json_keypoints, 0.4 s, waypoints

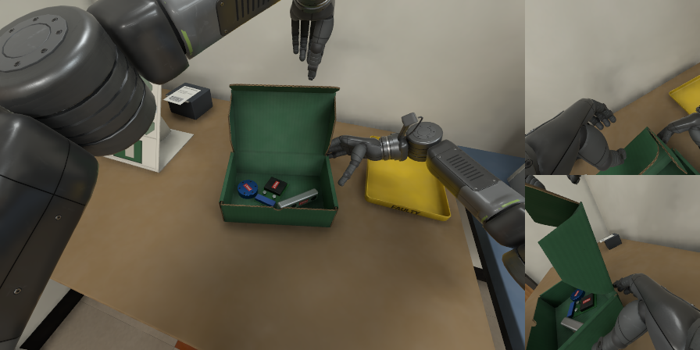R 593 -167 840, -43 76 -50, 87 49 0, 96, tips 15 -12 123, 21 106 124, 4 106 125, -12 107 122, -27 103 103. L 654 -106 1072, 7 -1 -100, -97 23 -7, 49, tips 15 -15 124, 21 -79 125, 4 -79 125, -12 -79 121, -28 -81 109. Base. Head 0 37. Camera 164 -2 1262, 69 0 -73, 0 -100 0
{"right": {"points": [644.6, -257.3, 899.4, 542.9, -195.0, 839.7, 644.0, -138.1, 839.8], "thumb": [15.3, -12.2, 122.7], "index": [21.3, 105.6, 124.3], "middle": [4.2, 106.0, 125.4], "ring": [-12.4, 107.1, 121.6], "little": [-27.5, 102.7, 103.1]}, "left": {"points": [646.3, -104.6, 1191.9, 620.6, -98.4, 1069.8, 687.7, -114.4, 1074.5], "thumb": [14.8, -14.6, 124.4], "index": [21.1, -78.8, 125.4], "middle": [4.1, -78.7, 125.2], "ring": [-12.4, -79.4, 121.4], "little": [-27.5, -81.0, 109.5]}, "base": [0.0, 0.0, 0.000], "head": [0.001, 0.645]}

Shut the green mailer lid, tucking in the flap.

{"right": {"points": [639.5, -245.3, 899.6, 537.7, -183.2, 840.1, 638.8, -126.3, 839.6], "thumb": [15.4, -12.3, 122.6], "index": [21.2, 105.4, 124.2], "middle": [4.3, 106.2, 125.4], "ring": [-12.4, 107.1, 121.7], "little": [-27.8, 104.2, 101.8]}, "left": {"points": [603.0, -101.8, 1145.7, 577.1, -95.2, 1023.8, 643.9, -111.7, 1028.2], "thumb": [14.7, -14.6, 124.3], "index": [21.1, -78.9, 125.4], "middle": [4.1, -78.6, 125.1], "ring": [-12.5, -79.0, 121.4], "little": [-27.5, -80.9, 109.5]}, "base": [0.3, -0.3, 0.000]}
